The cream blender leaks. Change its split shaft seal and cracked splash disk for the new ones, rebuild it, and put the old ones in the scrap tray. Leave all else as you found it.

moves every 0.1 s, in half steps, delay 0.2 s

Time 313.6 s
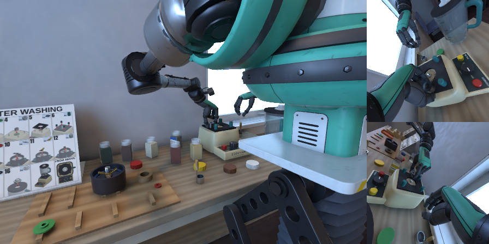C513 R573546486474596502404474506010t515535624i521559625m504560625r488560622l473562609e633452429 L528555461500600500420500440018t516475624i515430625m507455563r490457556l478458551e469495375

Lm500501507r500501506l501501505
Lm500500505
Lt500501500m500499504r500500504l500500503
Lr500500502
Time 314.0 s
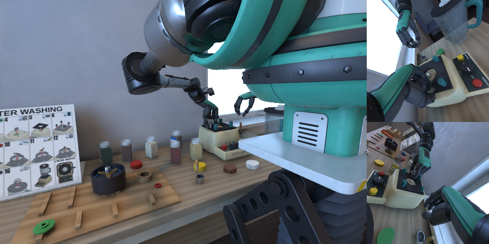C513 R573546486474596502404474506010t515535624i521559625m504560625r488560622l473562609e633452429 L528555461500600500420500440019t515477624i515429625m507457571r490460562l479461557e469495375

Lr500500502l500500502
Lr500500501
hold
L500498500
L500496500
L500492500
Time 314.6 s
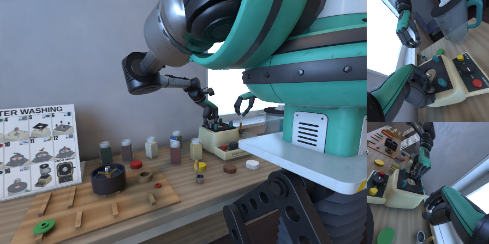C513 R573546486474596502404474506010t515535624i521559625m504560625r488560622l473562609e633452429 L528555461500600500420500440021t515478624i515428625m507456574r490460566l479461560e469495375

L498488499
L498484499
L498484499
L500480500
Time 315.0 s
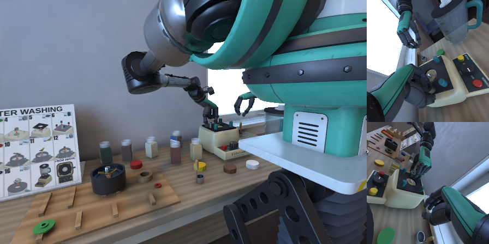C513 R573546486474596502404474506010t515535624i521559625m504560625r488560622l473562609e633452429 L528553461500600500420500440021t515478624i515428625m507456574r490460566l479461560e469495375

L500478500
L503478502500494500500
L506482502500486500500
L509486504500478500500
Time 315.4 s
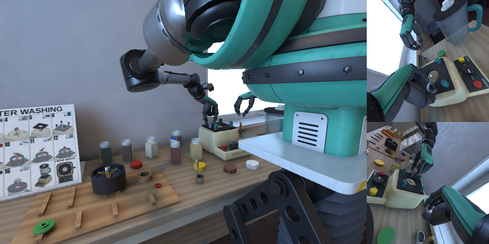C513 R573546486474596502404474506010t515535624i521559625m504560625r488560622l473562609e633452429 L528549461500600500420500440021t515478624i515428625m507456574r490460566l479461560e468493375

L512490504500472500500
L512494504500468500500
L514496505500466500500
L513498506500466500500e503486507
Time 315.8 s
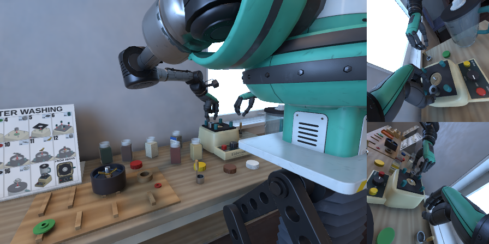C513 R573546486474596502404474506010t515535624i521559625m504560625r488560622l473562609e633452429 L530547462500600500431500428021t515478624i515428625m507456574r490460566l479461560e467491376

L513498506500466500500
L514498505500466500500
L517500504500466500500
L515498506500466500500
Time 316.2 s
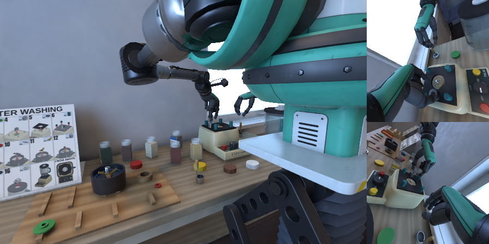C513 R573546486474596502404474506010t515535624i521559625m504560625r488560622l473562609e633452429 L533547463500600500450500413021t515478624i515428625m507456574r490460566l479461560e468489377

L513498506500466500500
L513498506500466500500
L514498505500466500500
L512498504500470500500
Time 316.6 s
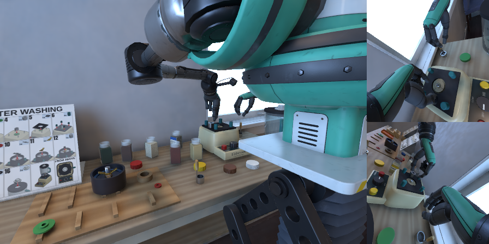C513 R573546486474596502404474506010t515535624i521559625m504560625r488560622l473562609e633452429 L536547465500600500472500404021t515478624i515428625m507456574r490460566l479461560e472489379

L511498502499474502500
L508500503501480503500
L505500503502488501500
L502500501500494500500
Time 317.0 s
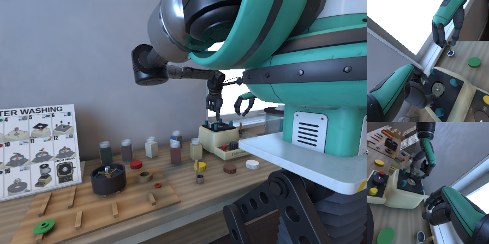C513 R573546486474596502404474506010t515535624i521559625m504560625r488560622l473562609e633452429 L538546465500600499492499400021t515478624i515428625m507456574r490460566l479461560e476490381

hold
hold
hold
Lt500501501i500498501
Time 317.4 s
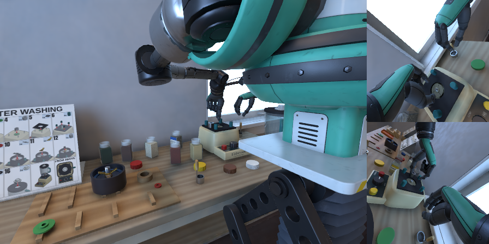C513 R573546486474596502404474506010t515535624i521559625m504560625r488560622l473562609e633452429 L538546466500600500496500400021t515478624i515428625m507456574r490460566l479461560e476490381

Lt499508502i499490502
Lt499520501i499478501
Lt500528499i500472498
Lt501525497i501478497
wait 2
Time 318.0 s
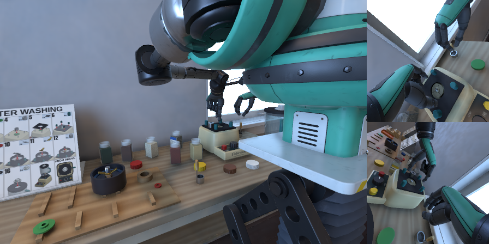C513 R573546486474596502404474506010t515535624i521559625m504560625r488560622l473562609e633452429 L538546466500600500496500400059t515503625i514401626m507456574r490460566l479461560e476490381

hold
hold
Lt500495501i500505501
Lt500490501i500511501
L498500499t500486501i500511500
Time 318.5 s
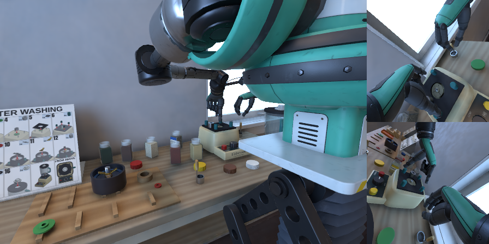C513 R573546486474596502404474506010t515535624i521559625m504560625r488560622l473562609e633452429 L538546466500600500496500400070t515512623i515397625m507456574r490460566l479461560e476490381

Lt500488498i500507498
Lt500489492i500508490
Lt500488483i500512482
Lt500491485i501510485
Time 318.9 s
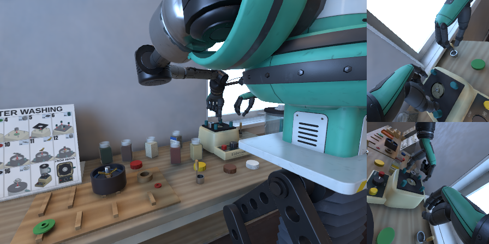C513 R573546486474596502404474506010t515535624i521559625m504560625r488560622l473562609e633452429 L538546466500600500496500400047t516495623i515411624m507456574r490460566l479461560e476490381

Lt500491490i501509492
Lt501489497i501510499
Lt500496500i500502500
Lt500498499i500503499m500500499r500500499l500500499
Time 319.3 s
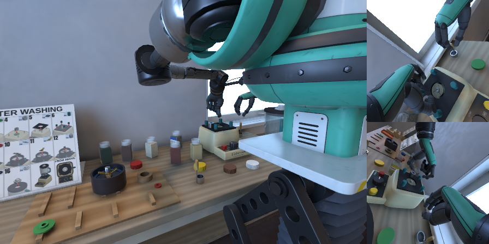C513 R573546486474596502404474506010t515535624i521559625m504560625r488560622l473562609e633452429 L538546466500600500496500400026t516482607i516426608m507456574r490460566l479461560e476490381

Lt500500499i500503500m499500500r500500501l500501500
Lt501499500r500500501
Lt501496500i500502500m500500501
Lt500499500i500501499l500499500
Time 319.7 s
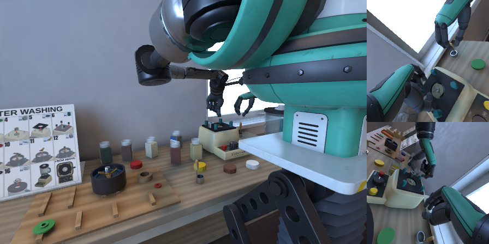C513 R573546486474596502404474506010t515535624i521559625m504560625r488560622l473562609e633452429 L538546466500600500496500400019t516478606i517431608m506456574r490460566l479461560e476490381

Lt500497499i501504498m500500499r500500498l500499499
Lt500499500i500500501m500501500r500500499l500499500
Lt500498500i500502500m500500499l501500500
L500500500i499499501m500500501r500500501
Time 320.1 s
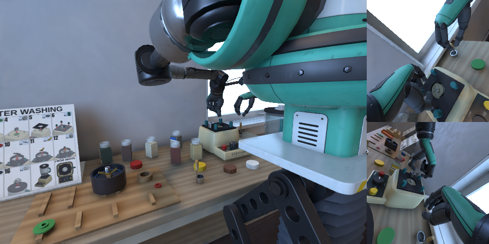C513 R573546486474596502404474506010t515535624i521559625m504560625r488560622l473562609e633452429 L538546466500600500496500400014t517474606i517433608m506457574r490460565l479461559e476490381

L500502500i500499500
L500504500
L500506500e502496501
L501508498
L501508498
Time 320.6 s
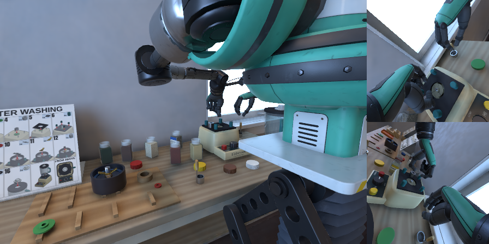C513 R573546486474596502404474506010t515535624i521559625m504560625r488560622l473562609e633452429 L538547466500600500496500400014t517473606i517433608m506457574r490460566l479461560e476490381

L501512498
L500512500
L501514498
L501516498
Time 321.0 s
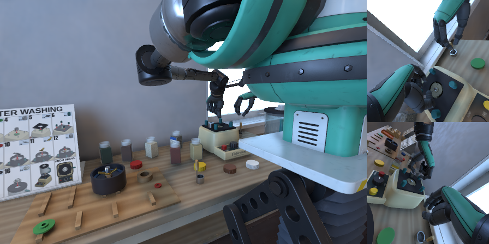C513 R573546486474596502404474506010t515535624i521559625m504560625r488560622l473562609e633452429 L538549466500600500496500400014t517473606i517433608m506457574r490460566l479461560e477491381

L501516498
L500516500
L500516500
L498514499
